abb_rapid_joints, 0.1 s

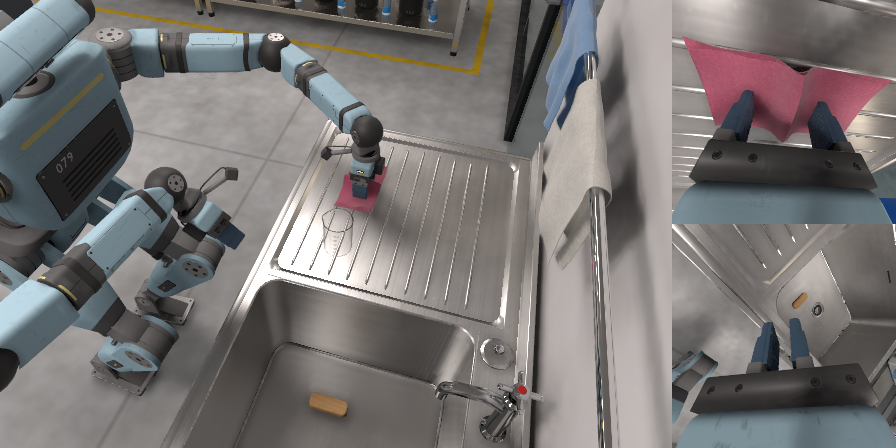R joints 99 39 -94 123 -120 78 23, 556 -119 1035, 61 11 -79, 74 -45 50, 17. L joints 85 29 -88 68 86 -87 38, 749 238 910, 1 0 -100, 2 100 0, 68. Torso joints 219. Camera 944 -663 1831, -19 62 -76, 96 29 0
T_ROB_R: MoveAbsJ [99.2,38.8,-94.4,122.5,-120.2,77.5,23.2], vmax, fine, tool0;
T_ROB_R: g_MoveTo 17.0;
T_ROB_L: MoveAbsJ [84.5,29.3,-87.8,68.0,85.7,-87.4,37.5], vmax, fine, tool0;
T_ROB_L: g_MoveTo 68.2;
Set_torso [218.9];

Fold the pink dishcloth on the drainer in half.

T_ROB_R: MoveAbsJ [99.2,38.8,-94.3,122.5,-120.2,77.5,23.1], vmax, fine, tool0;
T_ROB_L: MoveAbsJ [84.5,29.3,-88.0,68.2,85.5,-87.6,37.7], vmax, fine, tool0;
T_ROB_L: g_MoveTo 58.2;
